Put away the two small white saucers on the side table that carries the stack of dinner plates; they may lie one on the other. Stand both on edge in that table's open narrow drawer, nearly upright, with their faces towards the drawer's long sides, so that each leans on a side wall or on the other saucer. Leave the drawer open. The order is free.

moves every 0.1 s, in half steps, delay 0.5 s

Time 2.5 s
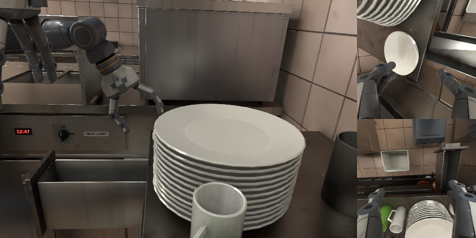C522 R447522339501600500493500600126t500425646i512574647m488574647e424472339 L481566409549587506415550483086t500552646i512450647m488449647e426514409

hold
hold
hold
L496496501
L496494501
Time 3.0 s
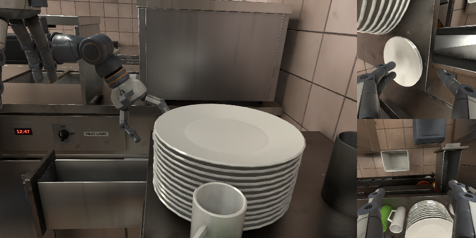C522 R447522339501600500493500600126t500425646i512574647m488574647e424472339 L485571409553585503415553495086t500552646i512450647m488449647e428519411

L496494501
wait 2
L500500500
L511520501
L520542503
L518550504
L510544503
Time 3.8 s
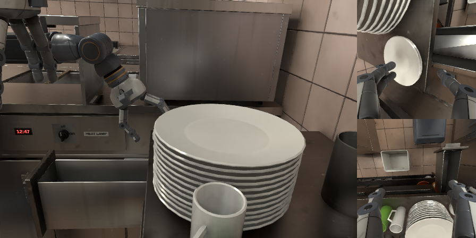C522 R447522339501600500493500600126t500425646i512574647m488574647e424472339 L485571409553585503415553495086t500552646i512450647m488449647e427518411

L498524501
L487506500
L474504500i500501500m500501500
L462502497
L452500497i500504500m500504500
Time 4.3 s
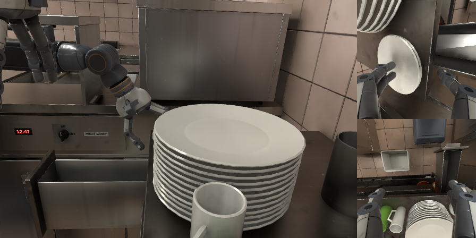C522 R447522339501600500493500600126t500425646i512574647m488574647e424472339 L489580410553585503415553495086t500552646i512450647m488449647e431527411

L449500496i500505500m500505500
L452502497i500506500m500506500
L458502497m500506500
L472500499i500506501m500506501
L492500499i500507501m500507501
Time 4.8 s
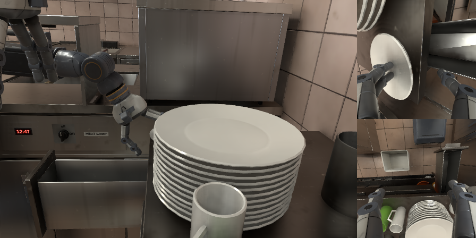C522 R447522339501600500493500600126t500425646i512574647m488574647e424472339 L483582410554584503416554495090t500552646i512445646m488445646e424528411

L518500501
L537502502
L530502502i500505500m500505500
L513500500
L502486499m500504501
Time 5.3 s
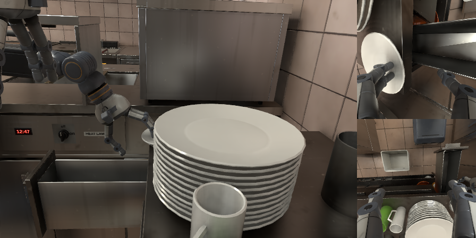C522 R447522339501600500493500600126t500425646i512574647m488574647e424472339 L474582409554584503416554495089t500552646i512447646m488447646e416528411

L499474498i500502501
L497476500i500499501m500499501
Li500497500m500496500
Li500497500
hold
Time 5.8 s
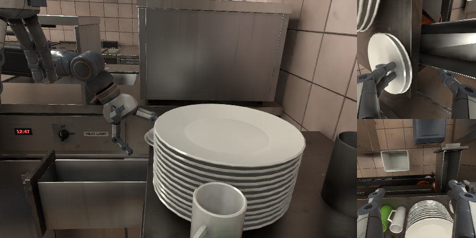C522 R447522339501600500493500600126t500425646i512574647m488574647e424472339 L480581409554584503416554495084t500553646i512451646m488451646e422527411

L503498500i500498500
L518502501
L531510501
L526520500
L513524500
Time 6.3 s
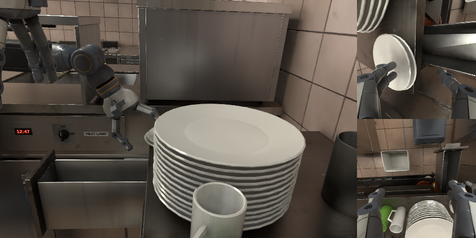C522 R447522339501600500493500600126t500425646i512574647m488574647e424472339 L480578409553585503415553495085t500553646i512450647m488450647e422524411

L500516500
L490510500
L473508501i500502500
L456506499i500504500m500504500
L448504498i500506501m500506501
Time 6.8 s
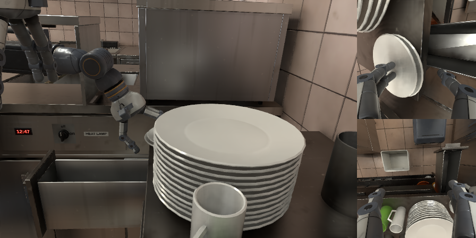C522 R447522339501600500493500600126t500425646i512574647m488574647e424472339 L485581409553585503415553495087t500552646i512449647m488449647e428527411

L449504496i500508501m500508501
L466504498i500509501m500509501
L490504500i500510501m500511501
L518504501i500511501m500511501
L537504502i500511501m500511501
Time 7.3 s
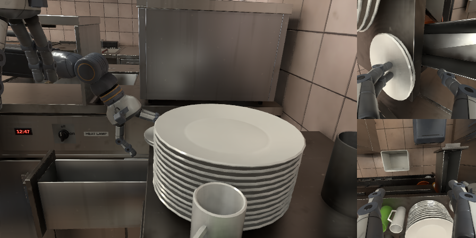C522 R447522339501600500493500600126t500425646i512574647m488574647e424472339 L479582409554584503416554495092t500552646i512444646m488443646e420528411

L530506502i500510501m500510501
L511504501
L501492502
L501478502
L498478501i500504500
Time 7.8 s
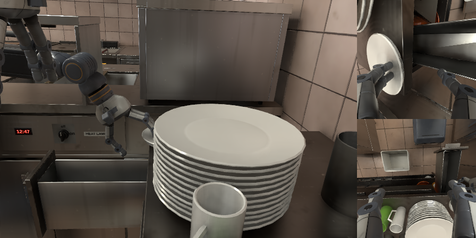C522 R447522339501600500493500600126t500425646i512574647m488574647e424472339 L477582409555584503416555495088t500552646i512448646m488448646e420528411

L497488500i500497500m500497500
Li500494500m500494500
Li500494500
L497498500i500496500m500496500
L497510500
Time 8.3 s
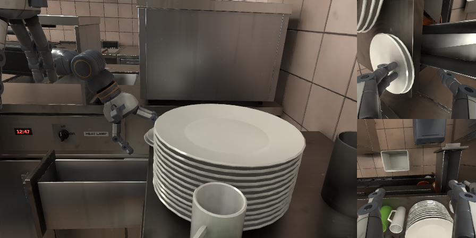C522 R447522339501600500493500600126t500425646i512574647m488574647e424472339 L480579409554584503416554495080t500553646i512455647m488455647e422525411

L494522499
L482518499
L466508498
L459504499i500502500m500502500
L456504499i500504500m500504500
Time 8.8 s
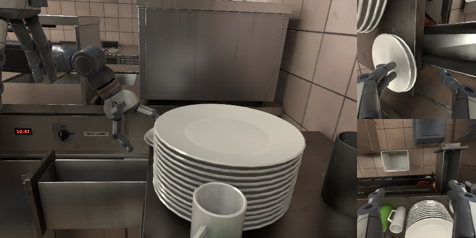C522 R447522339501600500493500600126t500425646i512574647m488574647e424472339 L480579409553585503415553495086t500553646i512450647m488450647e422526411

L458504497i500505500m500505500
L463502498i500506500m500506500
L476502498i500507500m500507500
Li500508500m500507500
L496502501m500507500
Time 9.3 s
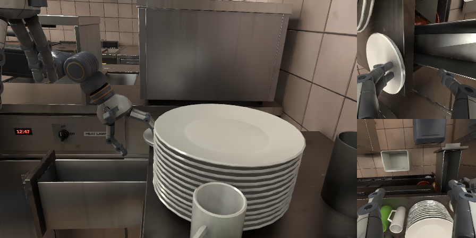C522 R447522339501600500493500600126t500425646i512574647m488574647e424472339 L474582409554584503416554495090t500552646i512445646m488445647e414528411

Li500507501
Lm500507501
Li500507501
hold
Li500506501
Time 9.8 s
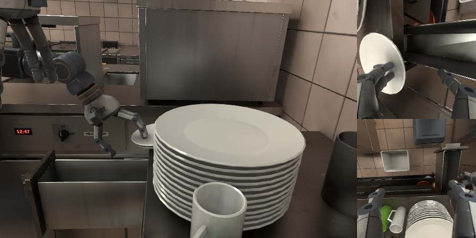C522 R447522339501600500493500600126t500425646i512574647m488574647e424472339 L468582408554584503416554495088t500552646i512447646m488447646e410528410

hold
hold
Li500504501
Lm500503501
hold
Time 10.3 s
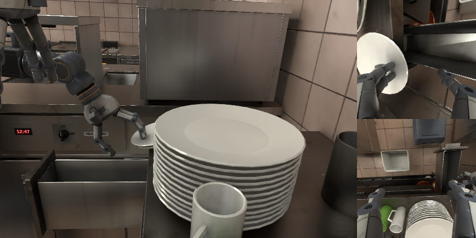C522 R447522339501600500493500600126t500425646i512574647m488574647e424472339 L468582408554584503416554495086t500553646i512450646m488450646e409528410

Li500503501
Li500503500m500502500
hold
hold
hold
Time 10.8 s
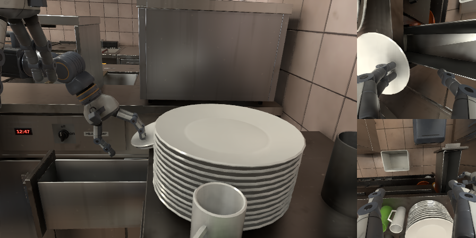C522 R447522339501600500493500600126t500425646i512574647m488574647e424472339 L467582408554584503416554495085t500553646i512450647m488451647e409528410

Lm500503500
L502502503i500504500
L514500502
L522500503
L525504503m500502501
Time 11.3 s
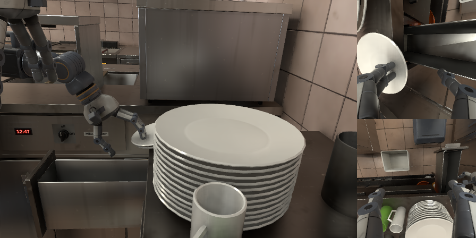C522 R447522339501600500493500600126t500425646i512574647m488574647e424472339 L468582408554584503416554495087t500553646i512449647m488449647e409528410

L521502504
L510498503
L504492502i500502501
L501480502m500501500
L498474501i500500501m500499500
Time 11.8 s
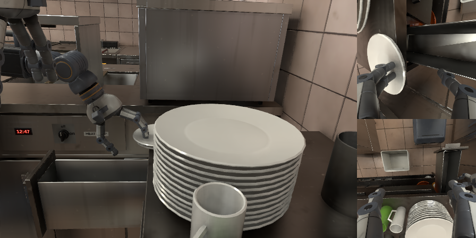C522 R447522339501600500493500600126t500425646i512574647m488574647e424472339 L471581408554584503416554495086t500552646i512450646m488450646e413528411

Li500498500
Lm500498500
Li500498499
hold
L500496500501500494500t500492500i500505500m500506500
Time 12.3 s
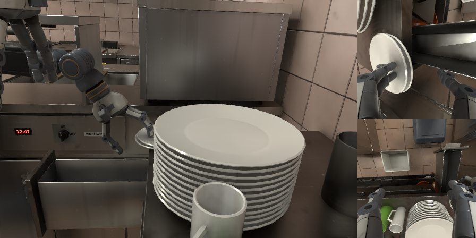C522 R447522339501600500493500600126t500425646i512574647m488574647e424472339 L473579409553585503416553495084t500553646i512452647m488451647e415525411

L504494499502500483500t500487500i500512500m500511500
L506492501502500473500i500512500
L507494499503500468500i500512500m500511500
L507496499502500466500t500496500i500512500m500512500
L507498499502500466500t500496500i500512500m500512500
L506500501503500468500t500489500i500512500m500512500
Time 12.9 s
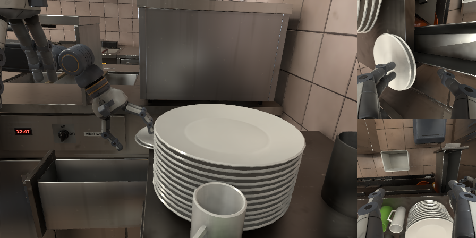C522 R447522339501600500493500600126t500425646i512574647m488574647e424472339 L474577409556583503417556495081t500549646i512451647m488452647e413526410

L503502500503500468500t500488500i500505500m500507500
L497504500502500473500t500488500i500506500m500506500
L496502498499500486500t500497499i500503499m500504499
L497498500499500496500t500492497i500510498m500510498
Lt500497499i500501499m500502499
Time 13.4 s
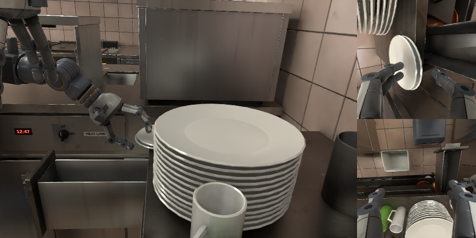C522 R447522339501600500493500600126t500425646i512574647m488574647e424472339 L477576409578563505437578496052t500538646i512470647m488469647e403535410

Lt500490498i500506499m500506499
L500498500t500498501i500503501m500503501
L503498500t500498501i500503501
L506498501t500498502i500503501m500503501
Lt500497501i500504500m500505500
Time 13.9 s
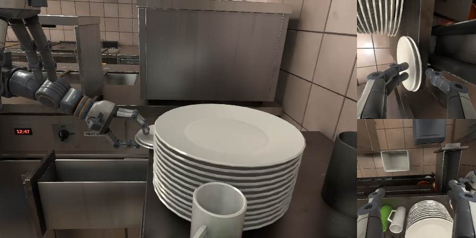C522 R447522339501600500493500600126t500425646i512574647m488574647e424472339 L477577409586550505450587497028t500525645i512479646m488479646e399541410

Lt500496500i500505500m500505500
L497496500t500494500i500505500m500506500
Li500502500m500501500
Lt500495500i500499500
Lt500497499i500503499m500504499
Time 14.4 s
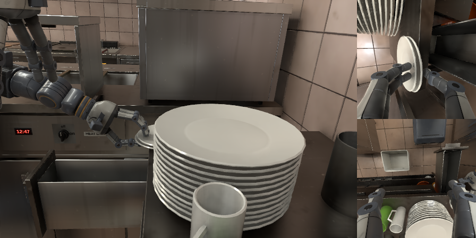C522 R447522339501600500493500600126t500425646i512574647m488574647e424472339 L478577409586550505450586497019t500519646i512483647m488483647e401541410

Lt500490495i500510496m500511496
Lt500483491i500517493m500518493
Lt500478488i500519492m500520491
Li500514494m500517492
Lt500479489
hold
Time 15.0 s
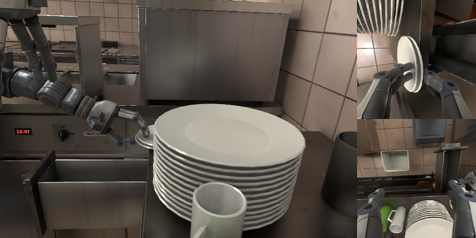C522 R447522339501600500493500600126t500425646i512574647m488574647e424472339 L478577409586550505450586497011t500514646i512485647m488486647e400541410

Lm500516493
hold
hold
L494480499497498502500
L487454500492494503500
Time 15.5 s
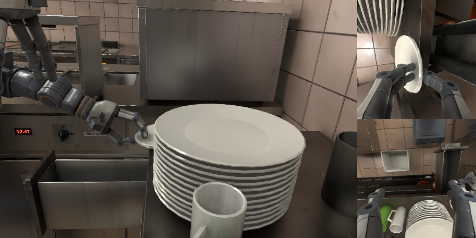C522 R447522339501600500493500600126t500425646i512574647m488574647e424472339 L478577409586550505450587497003t500511644i512491645m488491646e400541410

L479432499485488507500m500514494
L474418495480484510500i500513495
L471424492476480511500m500515493
L471444489474478512500i500514494
L473460485474478512500i500515493
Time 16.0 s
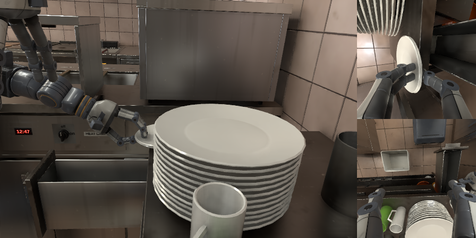C522 R447522339501600500493500600126t500425646i512574647m488574647e424472339 L477574409586551505449586495002t500511644i512491645m488492645e400537410

L475470484474478512500i500516492
L475478484474478512500t500482491
L474482482473478511500
L474486482473478511500
L475486484474478512500
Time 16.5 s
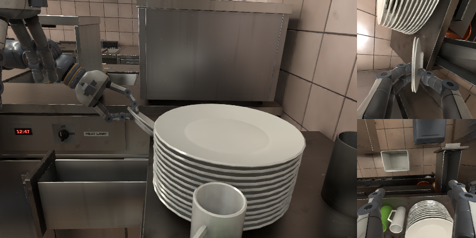C522 R447522339501600500493500600126t500425646i512574647m488574647e424472339 L470558407579561508444577469002t500510644i512489646m488491646e397519406

L476488486474478512500
L477490487474478512500
L479494489474478512500
L481496489474478512500
L483496491473478511500i500517492
